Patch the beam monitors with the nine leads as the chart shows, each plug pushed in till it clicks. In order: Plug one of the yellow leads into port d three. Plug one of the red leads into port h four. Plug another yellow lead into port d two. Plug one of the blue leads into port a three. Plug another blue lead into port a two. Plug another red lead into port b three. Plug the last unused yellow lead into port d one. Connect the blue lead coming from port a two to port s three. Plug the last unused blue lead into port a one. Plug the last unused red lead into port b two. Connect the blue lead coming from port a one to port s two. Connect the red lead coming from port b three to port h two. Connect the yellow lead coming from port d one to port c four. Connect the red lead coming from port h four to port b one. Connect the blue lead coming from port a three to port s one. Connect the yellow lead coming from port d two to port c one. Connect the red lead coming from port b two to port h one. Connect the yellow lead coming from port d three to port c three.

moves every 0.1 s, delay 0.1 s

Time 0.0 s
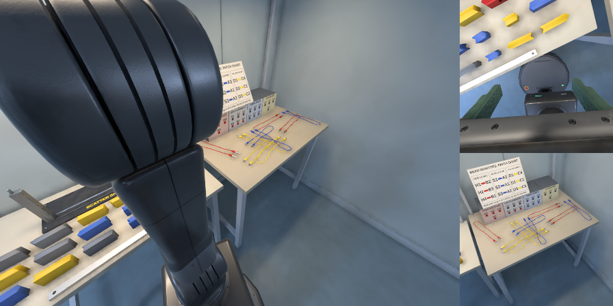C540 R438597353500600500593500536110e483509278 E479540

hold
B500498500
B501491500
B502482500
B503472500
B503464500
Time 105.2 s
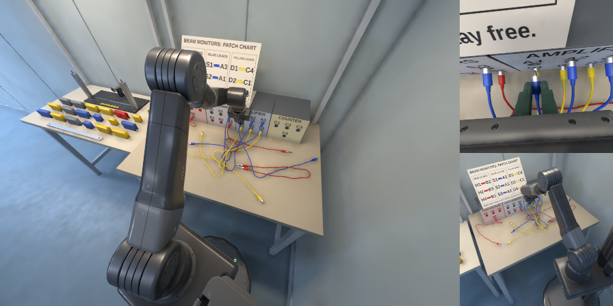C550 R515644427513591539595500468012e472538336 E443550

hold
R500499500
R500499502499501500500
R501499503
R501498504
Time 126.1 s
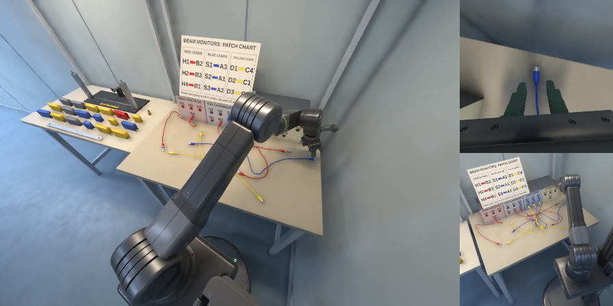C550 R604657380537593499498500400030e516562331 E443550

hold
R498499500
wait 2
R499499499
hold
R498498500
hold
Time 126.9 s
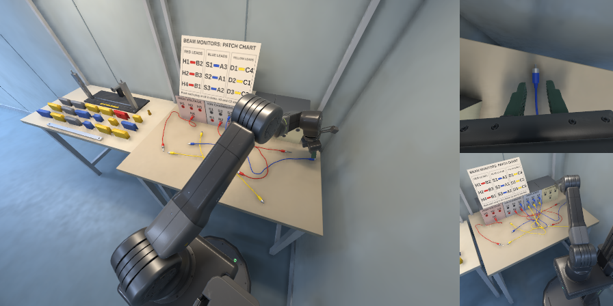C550 R605657380537593499498500400030e516562331 E443550

R498499500
hold
hold
R501504500500502499496
R503510501500503499500
R505514501500505498500
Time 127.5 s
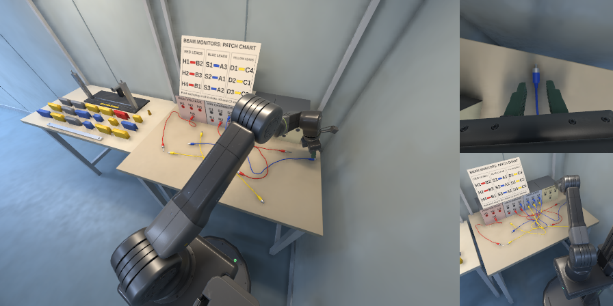C550 R605659380538593499496500400030e517565332 E443550

R506515500500505497500
R505514499500503498500
R504512499
R503508499
R502505499500500500474
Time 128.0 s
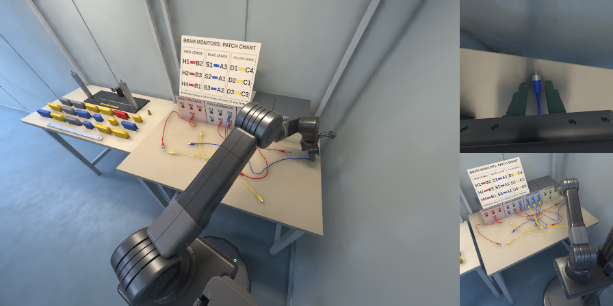C550 R608666380540592496491500400026e519571334 E443550

R500502500
hold
hold
R498499500
R495492500
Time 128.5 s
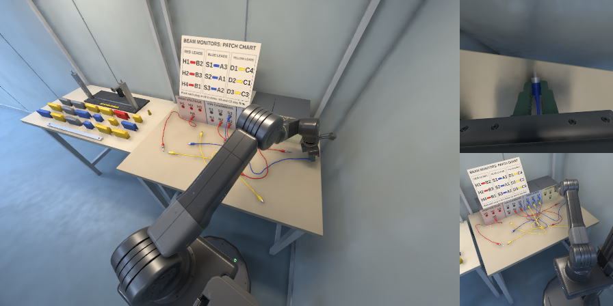C550 R609667380540592496491500400013e519572334 E443550

R490482501
R482468503
R474459506
R465457511500498500500
R457463516500495500500
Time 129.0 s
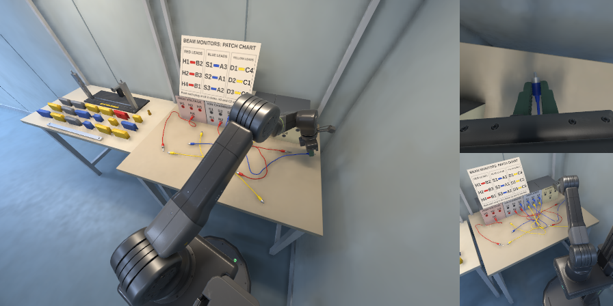C550 R600653382540592497491500400013e510557332 E443550

R451471519500490500500
R448477521500486500500
R447482522500483500500
R446485523500482500500
R446488523500481500500
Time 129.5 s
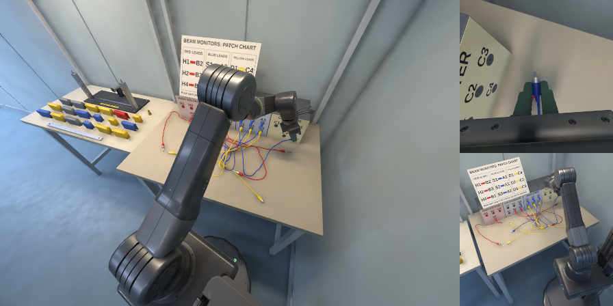C550 R573639394540591507515500401013e493541330 E443550

R446489523500481500500
R446490523500481500500
R445491523500481500500
R444492523500481501500
R444492523500481501500
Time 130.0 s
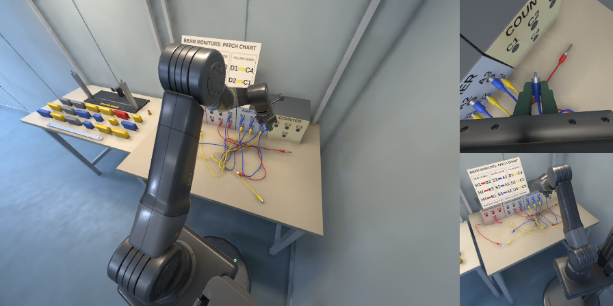C550 R544634407536591520550500413013e478533329 E443550

R445492522500481500500
R445492522500481500500
R445493523500481500500
R444493523501481500500
R444493522501481501500
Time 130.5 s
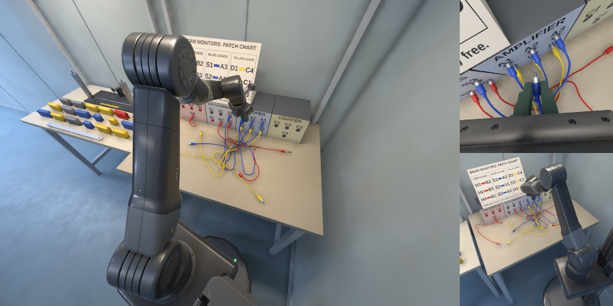C550 R514630420527591531577499436013e465530329 E443550

R445493521500482501500
R448494521500483500500
R453498521500485500500
R467510520500489500500
R481523519500493501500
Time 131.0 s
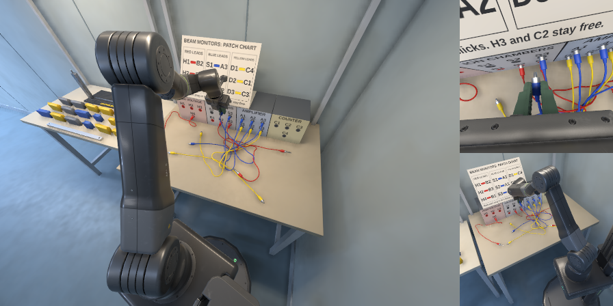C550 R486629432516591538593499464013e456532332 E443550

R492530514
R499530508501499500500
R501523504
R501515501
hold
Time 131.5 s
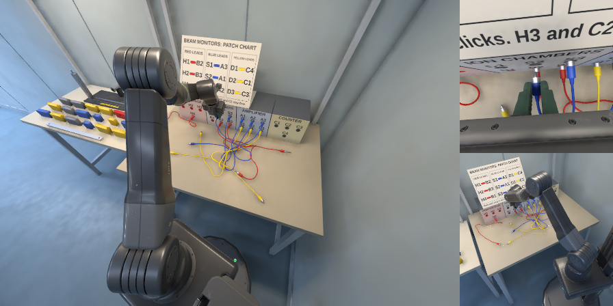C550 R483643438513591539595500468013e455540340 E443550

R500501499
hold
hold
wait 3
R501499499
hold
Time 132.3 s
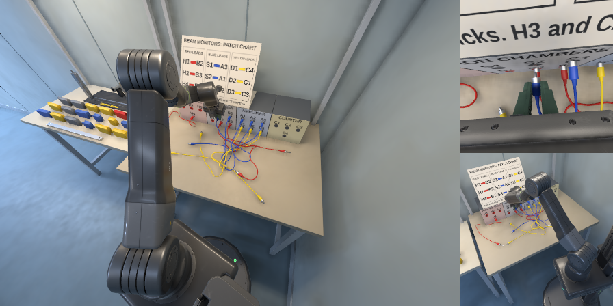C550 R483644438513591539595500468013e455540341 E443550

hold
hold
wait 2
R500498500
R501498502
R502498503501499500500
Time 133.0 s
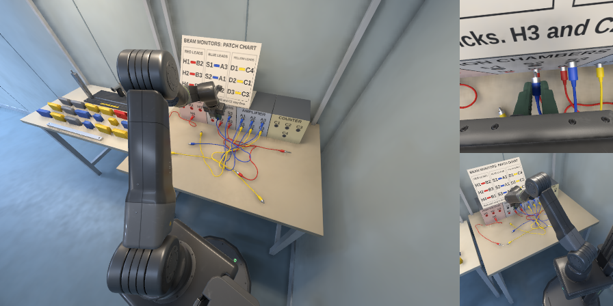C550 R484644439513591539595500468013e456540341 E443550

R502499504
R502499504
R502499504
R502499504
R502499505
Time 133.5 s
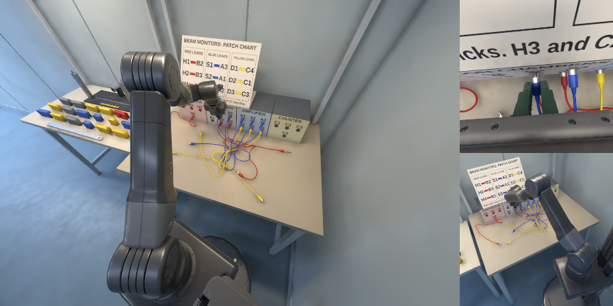C550 R485644441513591540595500469013e456542342 E443550

R502499506
R503499508
R503499509
R503500509
hold
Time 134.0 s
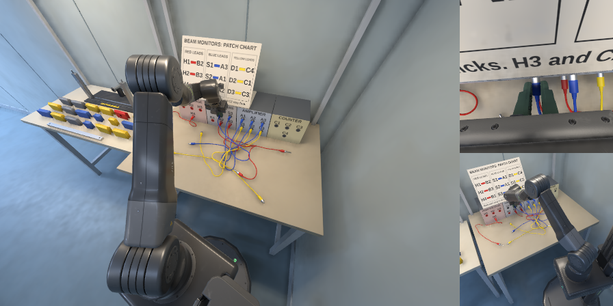C550 R485644443512592538595500469013e457544345 E443550

hold
R501499502
R500499499501500499517
hold
R500499499
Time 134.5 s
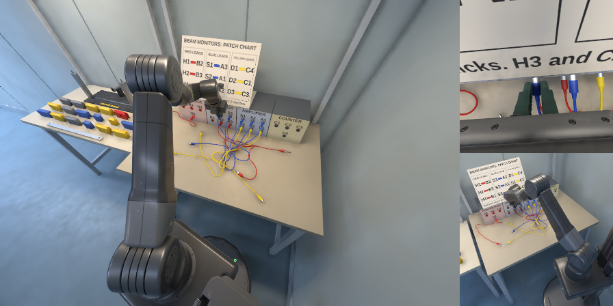C550 R485644443513592538595500469014e457543343 E443550

R500499499501500500500
R499497498
R499492494
R499486488
R505478477500502500500
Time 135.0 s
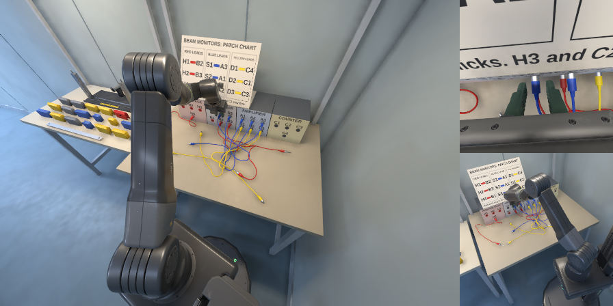C550 R485641440513591539595500469030e456540340 E443550

R513475466500505500500
R524480461500512500500
R533489461500518500500
R538495464500522500500
R541498468500524500500
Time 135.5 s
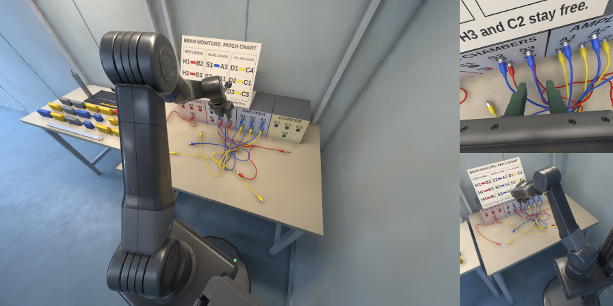C550 R499633421522591535584501446030e460529328 E443550

R543500471500525500500
R544501473500525499500
R545501476500525499500
R546503478500525500500
R546505481500524500500
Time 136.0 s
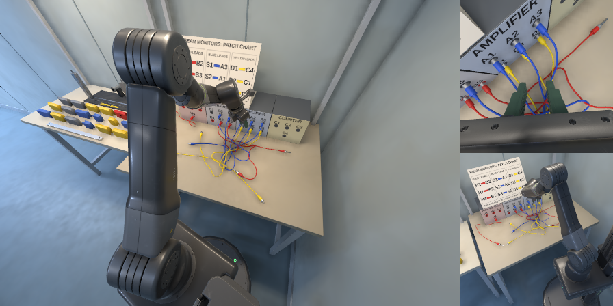C550 R524634408535591521550501413030e469529327 E443550

R546507483499524499500
R546510484499525499500
R545513486500525500500
R544517488500524500500
R542520489500524499500
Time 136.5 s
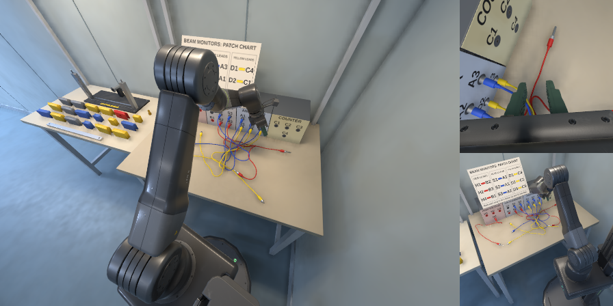C550 R549640400541591502505500400030e482539333 E443550

R538523490500522499500
R534525492500519499500
R528524493500514499500
R521522495500509499500
R513516497
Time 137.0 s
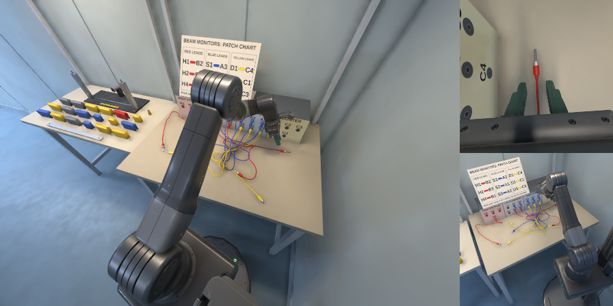C550 R566654396540591489473500404030e493553341 E443550

R507511498501501500500
R502506498
hold
R499499500
hold
hold
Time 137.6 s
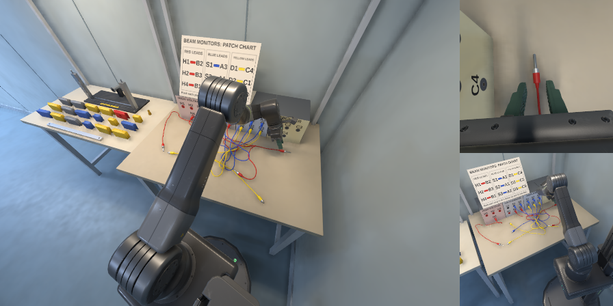C550 R568657396540591489473500404030e495556341 E443550

hold
R498499500
hold
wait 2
R502504499500500500496
R504510498
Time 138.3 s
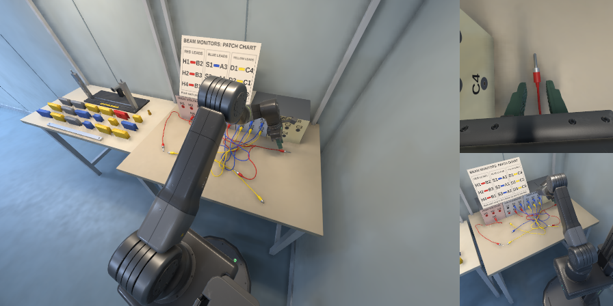C550 R569658396540591489473500404030e495556342 E443550

R506515498500499500500
R507516498
R507514497
R505511498
R503508498
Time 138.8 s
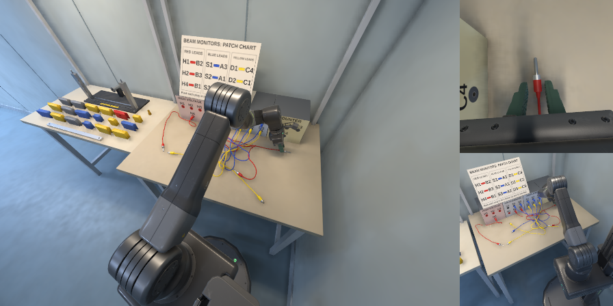C550 R572666395540591489474500404026e498561343 E443550

R502505498500500500474
R501502499
hold
hold
hold
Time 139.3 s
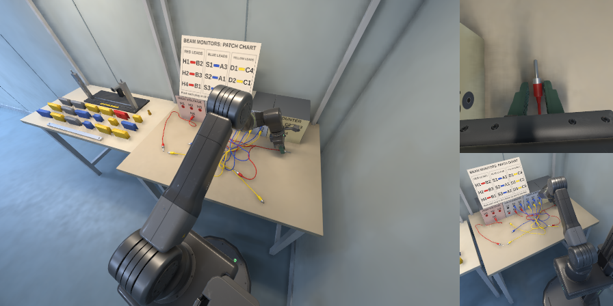C550 R573667395540591489473500404013e499563343 E443550

hold
R498498499
R495491500
R491482501
R484468501500498500500
R477458500500496500500
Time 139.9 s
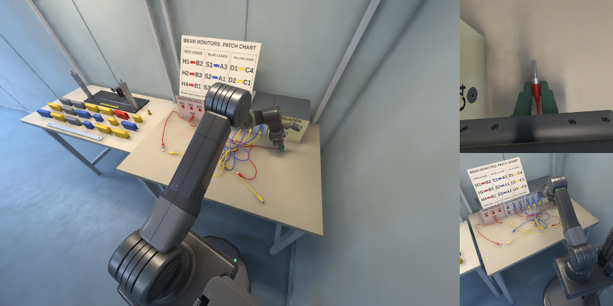C550 R570662395540591489474500403013e496557341 E443550

R468454501500491500500
R460457503499486500500
R454463507499483500500
R451471509500481500500
R448478512500481501500
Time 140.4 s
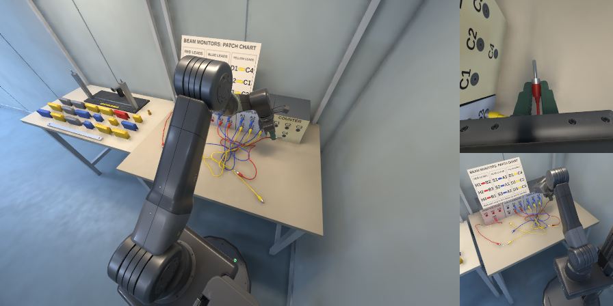C550 R550640397542591499497500400013e480537332 E443550

R446483514500481501500
R445487516500480500500
R444489516500480500500
R444491517500481501500
R444493518500481501500
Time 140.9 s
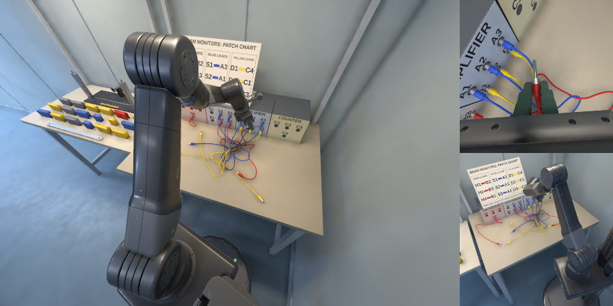C550 R521632406539591514534500406013e465528327 E443550

R444494519500480500500
R444495519500480500500
R444496519500480501500
R444496519500480501500
R444496520500481501500
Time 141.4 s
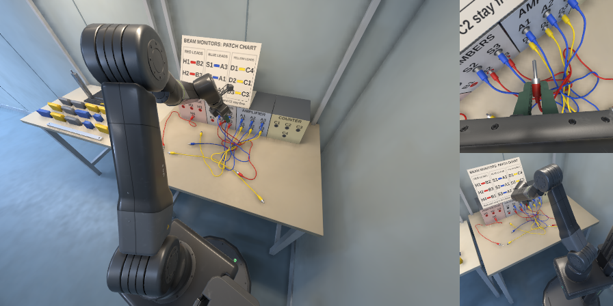C550 R490630417531591527567499425013e453526326 E443550

R444497521500481501500
R444497521500480500500
R444497521501480500500
R444497522501482501500
R446496523500485501500
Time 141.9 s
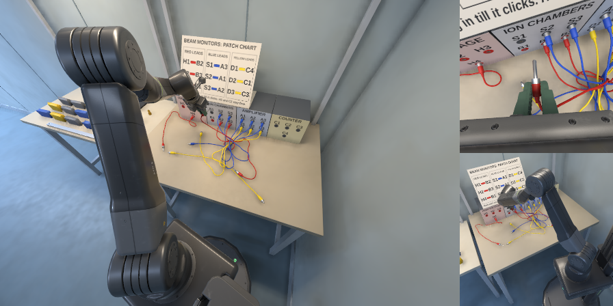C550 R460629429519591537589499455013e442529328 E443550

R449497526500489501500
R455501528500494501500
R469512528
R483523526501499500500
R495529518
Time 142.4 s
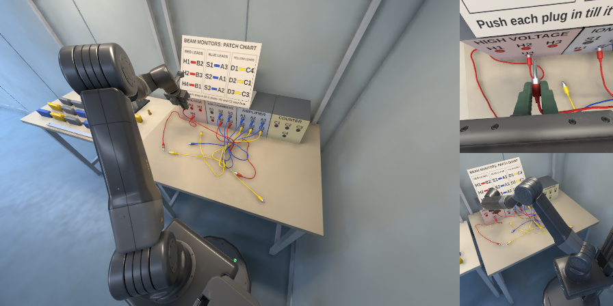C550 R437632444513591538595500468013e433541339 E443550

R500529510
R501522504
R501515501
R501507499
hold
